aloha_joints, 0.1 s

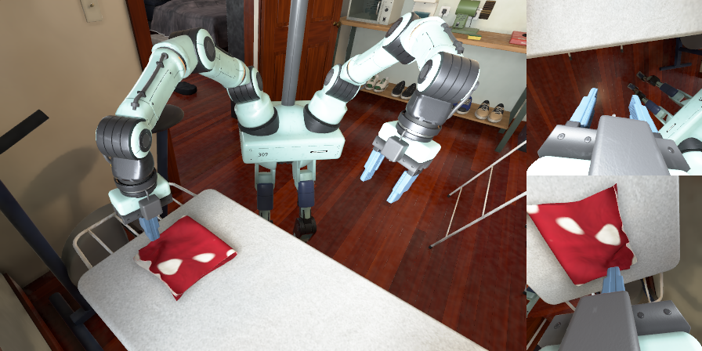R joints 15 39 -6 57 -15 71 -53, 492 -410 939, 2 -2 -100, 59 -81 3, 0. L joints -10 41 14 57 -20 83 -42, 501 63 1036, -2 -18 -98, -89 -44 10, 59. Torso joints 326. Camera 900 -243 1400, -77 12 -62, 13 99 3
[-0.172, 0.723, 0.242, 0.989, -0.348, 1.441, -0.728, 0.63, 0.256, 0.687, -0.107, 0.991, -0.256, 1.238, -0.928, 0.00, 0.326]

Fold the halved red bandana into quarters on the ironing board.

[-0.173, 0.724, 0.242, 0.988, -0.348, 1.441, -0.727, 0.63, 0.199, 0.563, -0.110, 1.215, -0.269, 1.183, -0.859, 0.00, 0.326]
